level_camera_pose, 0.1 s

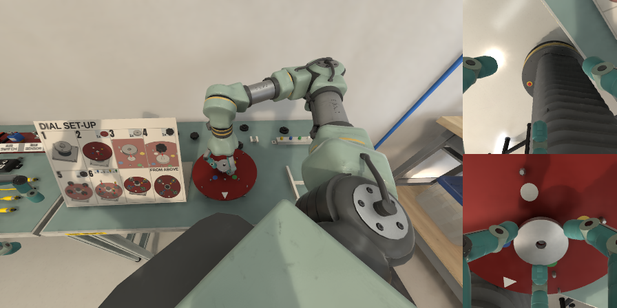R -25 431 347, 0 100 0, 100 0 3, 51, tips 0 -33 146, 31 17 146, -28 16 146. L -416 297 96, 0 100 0, 16 0 99, 94, tips 0 55 147, 48 -27 147, -48 -27 146. Base. Camera 537, 0 73 68, 100 0 0
R494608337500600500600500503051t500500500i500500500m500500500 L396574274500600500516500599094t500500500i500500500m500500500 B500500500

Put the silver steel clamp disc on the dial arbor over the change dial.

R494611337500600500600500503036t500510497i486491496m513492495 Lm499500500
